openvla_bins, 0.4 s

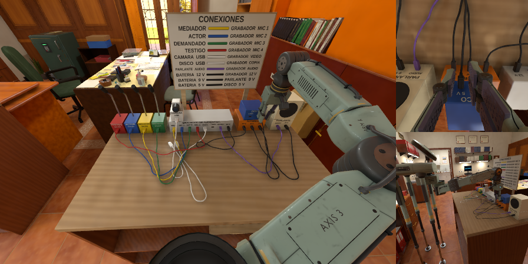R 304 -71 653, 0 62 79, -100 4 -3, 22. Base. Head 0 41. Camera 504, 0 -75 -66

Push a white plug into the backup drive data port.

93 149 106 123 118 118 47 128 128 128 128 128
